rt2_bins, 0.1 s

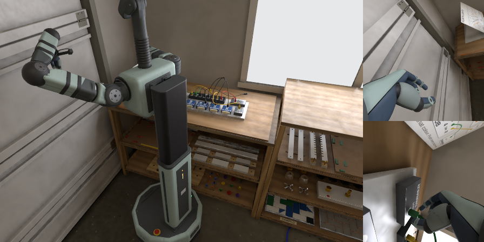R 331 -552 88, -68 -32 -66, 42 -91 0, 12, tips 13 22 105, 13 57 105, 5 37 59, -8 34 55. L 435 245 502, 0 0 -100, -93 36 0, 11, tips 13 -23 105, 13 -56 105, 5 -36 62, -8 -34 55. Base. Camera -792 718 996, 53 -61 -58, -77 -64 -3

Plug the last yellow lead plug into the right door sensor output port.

0 133 131 135 128 128 128 216 128 128 128 128 128 128 128 128 128 128 128 128 128 128 128 128 128 128 221 128 128 128 128 128 128 128 128 128 128 128 128 128 128 128
